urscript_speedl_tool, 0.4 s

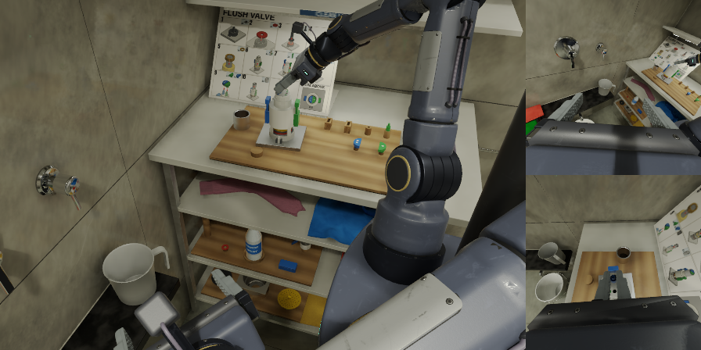R 41 530 1034, -69 71 16, 23 0 97, 10. L -104 412 269, -42 44 80, 83 -17 53, 110. Base. Camera 707, -1 63 78, 100 1 0

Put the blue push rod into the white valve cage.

speedl(in_tool([0.000, 0.000, 0.000, 0.00, 0.00, 0.00]), a=5) # right
rq_move(194) # right
speedl(in_tool([0.000, 0.000, 0.000, 0.00, 0.00, 0.00]), a=5) # left
rq_move(0) # left
set_base([0.000, 0.000, 0.000])
